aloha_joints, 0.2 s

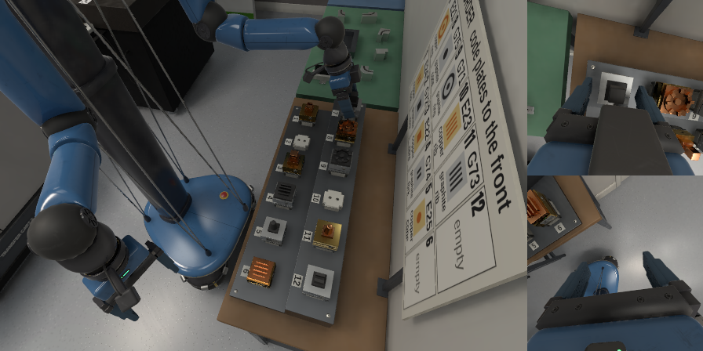R joints 41 -10 119 5 -98 155, 342 -416 132, 20 -5 -98, -25 -97 0, 94. L joints 2 12 86 -1 -74 2, 598 238 98, 40 3 -91, 7 -100 0, 80. Torso joints 831. Base. Camera 622 -439 685, -25 50 -83, 93 36 -7
[0.038, 0.202, 1.498, -0.015, -1.285, 0.033, 0.85, 0.715, -0.169, 2.071, 0.092, -1.714, 2.701, 1.00, 0.831, 0.000, 0.000, 0.000]

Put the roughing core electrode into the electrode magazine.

[0.038, 0.202, 1.499, -0.015, -1.285, 0.033, 0.42, 0.716, -0.169, 2.072, 0.092, -1.714, 2.700, 1.00, 0.831, 0.000, 0.000, 0.000]
